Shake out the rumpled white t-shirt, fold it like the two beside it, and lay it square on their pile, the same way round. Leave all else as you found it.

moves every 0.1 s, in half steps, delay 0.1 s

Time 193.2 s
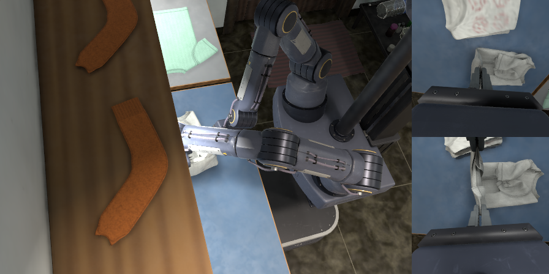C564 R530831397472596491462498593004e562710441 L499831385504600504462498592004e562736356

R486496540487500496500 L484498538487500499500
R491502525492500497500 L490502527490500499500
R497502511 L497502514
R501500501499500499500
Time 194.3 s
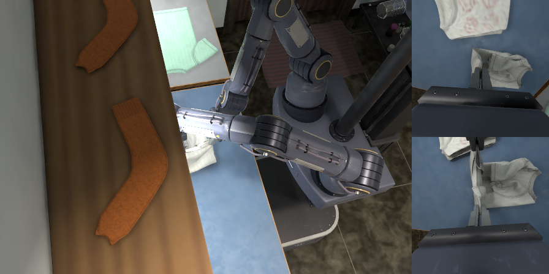C564 R527831404476595483463507592004e561709454 L496831393506600495462507592004e560742368

hold
hold
R503498497
R504498496 L503498497 B500499500
R506500494 L506498494 B501498500
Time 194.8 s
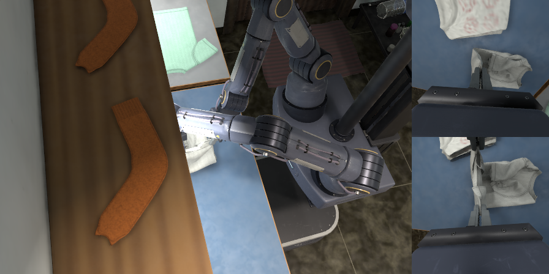C564 R527831404476595483462507592004e561709453 L496831393506600495462507592004e560742368

R506500494 L507498493 B501497500
R506500492 L506498492 B501495500
R507498490 L507500490 B501494500
R509498489 L509500489 B502494500
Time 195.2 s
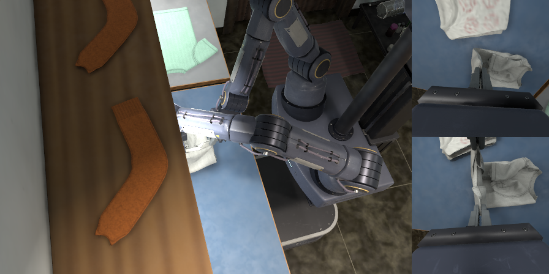C564 R527831404476595483462507592004e560709453 L496831393506600495462506592004e559740368

R510498484 L510498484 B502492500
R510498484 L510498482 B502491500
R511498483 L511498483 B502491500
R514500480 L514498480 B502490500
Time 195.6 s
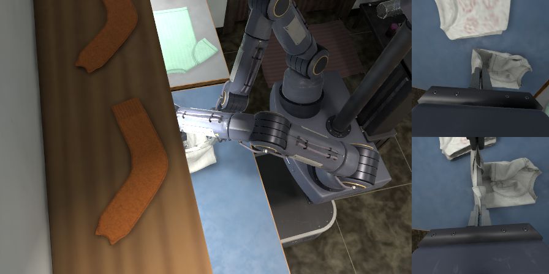C564 R527831404476595483463507592004e559709454 L496831393506600495462507592004e559739369

R514500477 L514498477 B503488500
R513498479 L514498480 B503488500
R514498477 L514498477 B503487500
R516498476 L516498476 B503486500
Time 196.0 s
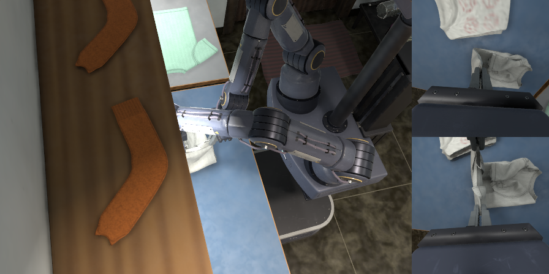C564 R527831404476595483463507592004e557709454 L496831393506600495462507592004e558736370

R517500475 L517498475 B504486500
R517500475 L516498473 B504486500
R517498472 L517500472 B504485500
R517498472 L517498472 B504484500
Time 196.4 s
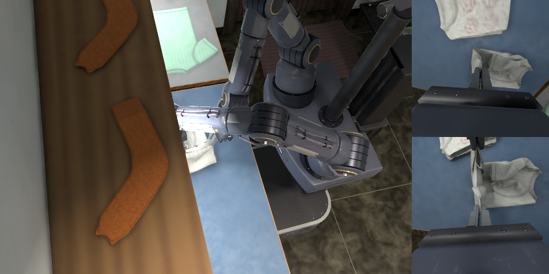C564 R527831404476595483463507592004e555709455 L496831392506600495462506592004e556732372

R517500472e497506483 L517498472 B504484500
R517500472 L517498472 B503484500
R517498472 L518498470 B504484500
R520498472 L520498472 B504484500
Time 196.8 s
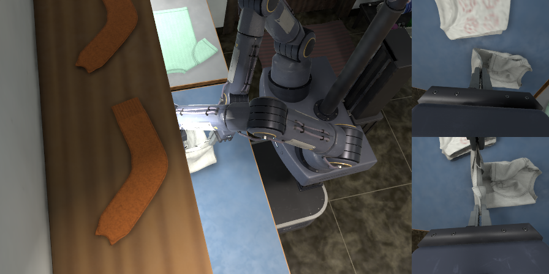C564 R527831404476595483463507592004e552710457 L496831393506600495462506592004e555729375

R517500472 L517500472 B504484500
R517498472 L517498472 B504484500
R518498470 L517498472 B504483500
R518500470 L517498472 B504483500
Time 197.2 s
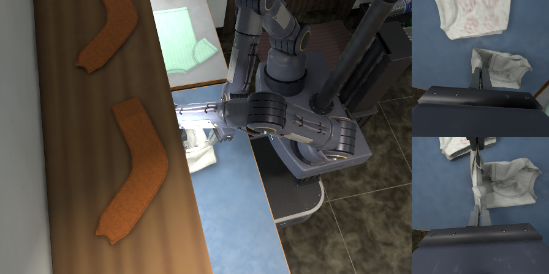C564 R527831404476595483463507592004e550711459 L496831393506600495462506592004e554727377

R516500476 L517498475 B504485500
R517498475 L518498473 B504485500
R517498475 L516498473 B503485500
R517498475 L516498476 B503486500
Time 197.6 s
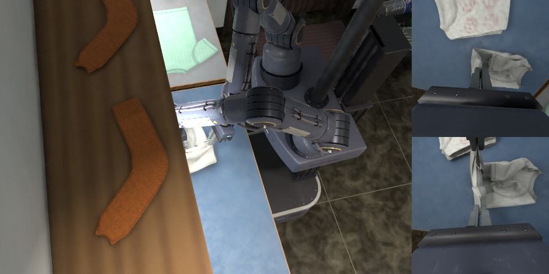C564 R527831404476595483462507592004e548712460 L496831393506600495462506592004e553725380

R516498476 L514498477 B503487500
R514500477 L514498477 B503487500
R513500479 L514500477 B503487500
R513498482 L513500482 B503488500
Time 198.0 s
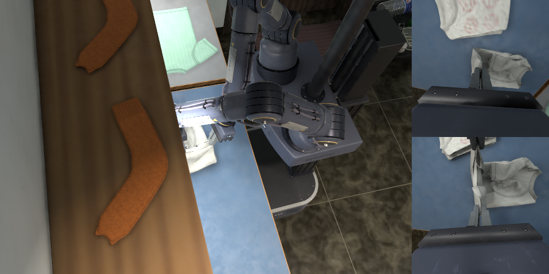C564 R527831404476595483462507592004e546713462 L496831393506600495462506592004e552723382

R511498483 L511498483 B503490500
R510498484 L510498484 B502491500
R511498483 L510498484 B502491500
R510498487 L511498489 B502492500
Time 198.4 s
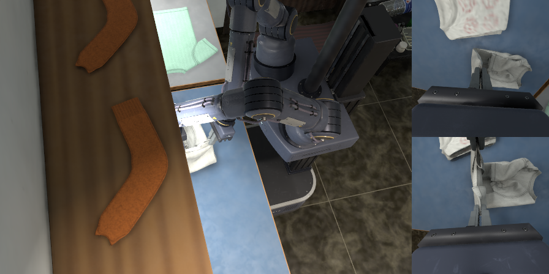C564 R527831404476595483462507592004e545714463 L496831393506600495462506592004e552722384

R509500492 L509498492 B502493500
R507500493 L507498490 B501495500
R507498493 L506498492 B501496500
R506498494 L506498494 B501497500
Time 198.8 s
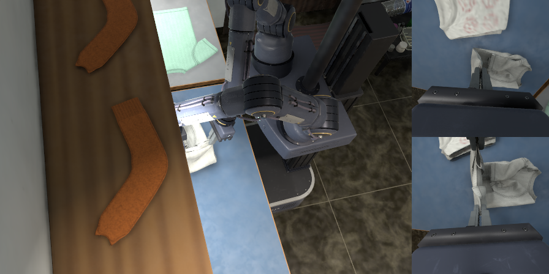C564 R527831405476595483463507592004e544714464 L496831393506600495462507592004e551721385

B501497500
hold
R501498501
hold
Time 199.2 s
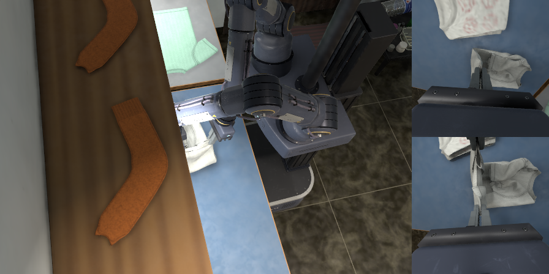C564 R527831405476595483463507592004e543715465 L496831393506600495462507592004e551721386

hold
hold
R499502510497500500500 L499502510497500500500
R496506518494500497500 L496508518494500497500
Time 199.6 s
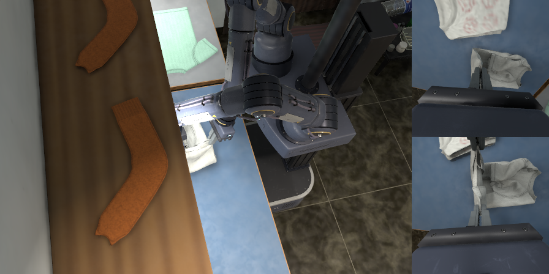C564 R527831405476595483462507592004e543715465 L496831393506600495462507592004e551721386

R491512528492500497500 L491512528490500496500
R489516537489500497500 L489514537489500497500
R487516541487500496500 L489516540489500497500
R487516541487500496500 L489518540487500496500
